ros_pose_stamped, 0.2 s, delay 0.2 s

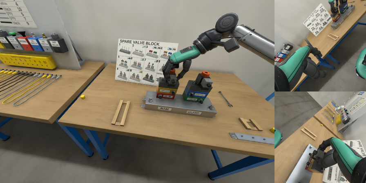R 526 -215 201, 3 2 -100, 26 97 2, 22, tips 14 30 124, 22 66 125, 7 67 125, -10 43 56, -22 42 51. L 269 330 302, -1 0 -100, -86 50 1, 55, tips 15 -12 124, 24 -81 125, 6 -82 126, -9 -40 66, -22 -39 59. Base. Camera 184 -10 429, 76 -10 -65, -11 -99 2
right_pose: {position: {x: 0.5265, y: -0.2152, z: 0.2013}, orientation: {x: 0.130, y: 0.991, z: 0.010, w: 0.014}}
right_gripper: {position: 0.0217}
right_thumb: {thumb_x: 0.0142, thumb_y: 0.0300, thumb_z: 0.1236}
right_index: {index_x: 0.0223, index_y: 0.0663, index_z: 0.1247}
right_middle: {middle_x: 0.0072, middle_y: 0.0671, middle_z: 0.1249}
right_ring: {ring_x: -0.0102, ring_y: 0.0430, ring_z: 0.0561}
right_little: {little_x: -0.0219, little_y: 0.0417, little_z: 0.0507}
left_pose: {position: {x: 0.2690, y: 0.3297, z: 0.3020}, orientation: {x: 0.498, y: -0.867, z: -0.002, w: 0.003}}
left_gripper: {position: 0.0545}
left_thumb: {thumb_x: 0.0149, thumb_y: -0.0118, thumb_z: 0.1242}
left_index: {index_x: 0.0236, index_y: -0.0808, index_z: 0.1251}
left_middle: {middle_x: 0.0059, middle_y: -0.0817, middle_z: 0.1255}
left_ring: {ring_x: -0.0094, ring_y: -0.0398, ring_z: 0.0658}
left_little: {little_x: -0.0216, little_y: -0.0393, little_z: 0.0591}
base: {forward: 0.0000, left: 0.0000, turn_left: 0.000}

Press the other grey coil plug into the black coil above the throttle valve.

right_pose: {position: {x: 0.5258, y: -0.2149, z: 0.1968}, orientation: {x: 0.130, y: 0.991, z: 0.009, w: 0.013}}
right_gripper: {position: 0.0068}
right_thumb: {thumb_x: 0.0202, thumb_y: 0.0630, thumb_z: 0.1086}
right_index: {index_x: 0.0207, index_y: 0.0483, index_z: 0.1180}
right_middle: {middle_x: 0.0055, middle_y: 0.0509, middle_z: 0.1182}
right_ring: {ring_x: -0.0106, ring_y: 0.0424, ring_z: 0.0557}
right_little: {little_x: -0.0215, little_y: 0.0417, little_z: 0.0506}
left_pose: {position: {x: 0.2689, y: 0.3293, z: 0.3021}, orientation: {x: 0.498, y: -0.867, z: -0.003, w: 0.003}}
left_thumb: {thumb_x: 0.0148, thumb_y: -0.0114, thumb_z: 0.1242}
left_index: {index_x: 0.0236, index_y: -0.0814, index_z: 0.1251}
left_middle: {middle_x: 0.0060, middle_y: -0.0821, middle_z: 0.1255}
left_ring: {ring_x: -0.0094, ring_y: -0.0399, ring_z: 0.0653}
left_little: {little_x: -0.0215, little_y: -0.0393, little_z: 0.0591}
base: {forward: -0.0001, left: 0.0000, turn_left: 0.000}
